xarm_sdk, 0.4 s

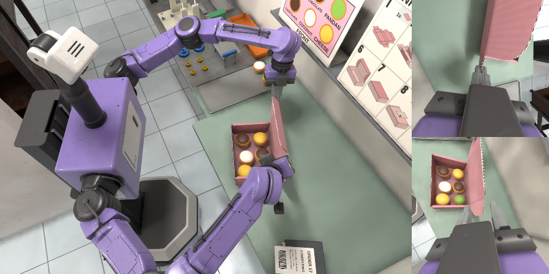R 582 -131 242, 36 62 -70, 85 9 51, 44. L 617 152 177, -7 -27 -96, -100 1 7, 2. Base. Camera 424 -507 1018, -6 52 -85, 100 -2 -8
right.set_servo_cartesian([581.7, -130.9, 242.5, 143.8, -29.7, 115.8])
right.set_gripper_position(400)
left.set_servo_cartesian([616.7, 152.3, 177.1, 175.9, -15.9, -89.5])
left.set_gripper_position(16)
base.move(0.0, 0.0, 0.0)

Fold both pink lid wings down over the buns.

right.set_servo_cartesian([614.4, -134.4, 211.2, 182.1, -17.1, 89.6])
right.set_gripper_position(399)
left.set_servo_cartesian([616.8, 152.6, 176.6, 175.7, -16.1, -89.5])
left.set_gripper_position(0)
base.move(0.0, -0.1, 0.0)
